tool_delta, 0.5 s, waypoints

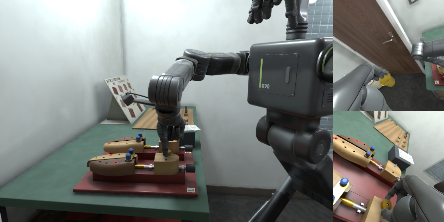R -1 260 622, -1 100 1, 15 -1 99, 9, tips 13 31 124, 16 63 125, 7 45 63, -10 43 56, -22 42 50. L 215 -83 463, 0 100 0, 88 0 47, 96, tips 15 12 123, 21 -106 124, 4 -106 125, -13 -107 122, -28 -104 102. Base. Camera 361, 0 22 98, 100 0 0

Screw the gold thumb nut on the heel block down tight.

R496498498501499500501t501499500i501501500m500499500r500500500l501499501 L499501500500500500500 B500500500
